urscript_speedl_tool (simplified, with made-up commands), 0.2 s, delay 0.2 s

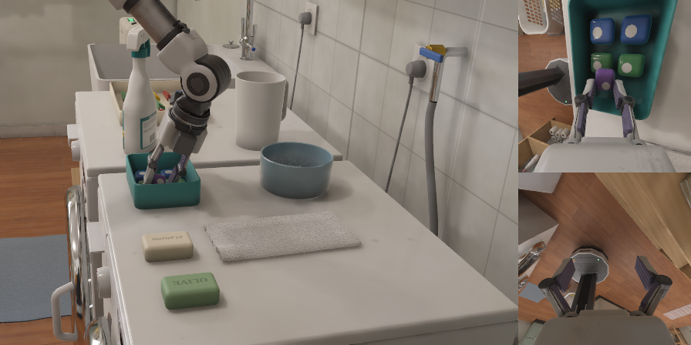R -260 354 81, 0 100 0, -47 0 -88, 96. L -151 459 1079, -36 92 15, 91 31 27, 31. Camera 502, 2 37 93, 100 -6 0

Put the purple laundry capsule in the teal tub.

right: speedl(in_tool([-0.001, -0.001, -0.001, 0.00, 0.00, 0.00]), a=5)
right: rq_move(0)
left: speedl(in_tool([0.002, 0.000, 0.001, 0.00, 0.00, 0.00]), a=5)
left: rq_move(178)
